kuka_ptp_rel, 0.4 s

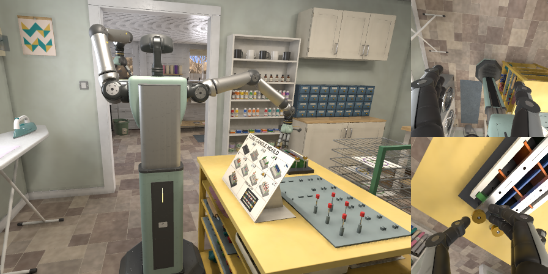R joints -4 111 -85 62 -2 50 -46, 86 -861 949, -2 2 -100, -71 70 2, 33, tips 0 -26 145, 23 24 147, 0 25 147, -23 103 129. L joints 159 15 -144 84 -83 66 -142, 506 225 1360, 0 0 -100, 0 -100 0, 126, tips 0 76 145, 23 -74 147, 0 -74 147, -23 -74 147. Torso joints 786. Base. Camera -1354 72 1432, 94 -24 -26, -24 -97 3

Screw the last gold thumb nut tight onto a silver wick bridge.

R: PTP_REL {A1 -5.59, A2 0.44, A3 -0.98, A4 0.71, A5 9.76, A6 -1.00, A7 -18.08}
L: PTP_REL {A1 0.05, A2 0.04, A3 0.03, A4 0.06, A5 -0.01, A6 -0.02, A7 0.03}
